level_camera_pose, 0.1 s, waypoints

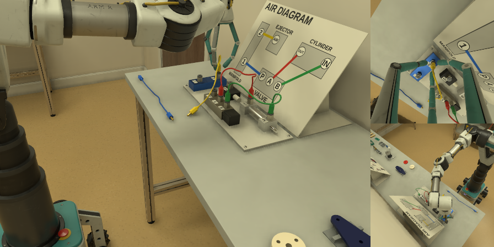R 111 414 1049, 0 100 0, 63 0 -78, 31, tips 0 -21 200, 19 11 199, -19 11 199. Base. Camera 494, 0 52 85, 100 0 0
R528603512500600500563500422031t500500500i500500500m500500500 B500500500

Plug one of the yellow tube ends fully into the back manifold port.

R528603512501600499563499422021t500506499i496498500m504498500
